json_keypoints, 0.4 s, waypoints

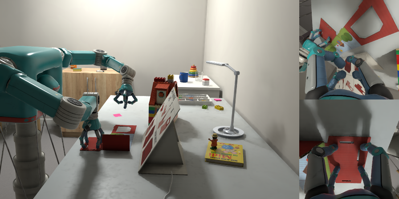R 333 -49 15, 0 0 -100, -72 69 0, 73, tips 0 -43 123, 43 0 123, 0 43 123, -43 0 123. L 458 192 136, 0 -61 -79, 0 79 -61, 6, tips 0 0 123, 19 0 91, 0 -19 91, -19 0 91. Base. Camera 644 -1297 538, -4 97 -23, 100 4 2
{"right": {"points": [332.7, -49.2, 135.5, 366.4, -80.8, 15.4, 299.2, -16.6, 15.5], "thumb": [0.0, -43.1, 122.9], "index": [43.3, 0.0, 123.3], "middle": [0.0, 43.2, 123.4], "ring": [-43.4, 0.0, 123.5]}, "left": {"points": [457.6, 266.0, 230.4, 457.6, 202.5, 127.8, 457.6, 182.1, 143.7], "thumb": [0.0, 0.3, 123.0], "index": [19.3, 0.0, 91.3], "middle": [0.0, -19.0, 91.2], "ring": [-19.4, 0.0, 91.0]}, "base": [0.0, 0.0, 0.000]}

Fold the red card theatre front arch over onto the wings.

{"right": {"points": [332.0, -51.3, 127.1, 365.6, -83.0, 7.1, 299.2, -19.1, 7.0], "thumb": [0.0, -42.9, 122.9], "index": [48.8, 0.0, 123.9], "middle": [0.0, 43.1, 123.9], "ring": [-42.6, 0.0, 123.7]}, "left": {"points": [435.5, 313.2, 191.9, 435.5, 252.3, 87.7, 435.6, 230.6, 103.9], "thumb": [0.0, 0.3, 123.8], "index": [19.4, 0.0, 91.2], "middle": [0.0, -19.1, 91.1], "ring": [-19.2, 0.0, 91.0]}, "base": [-0.2, 0.0, 0.000]}
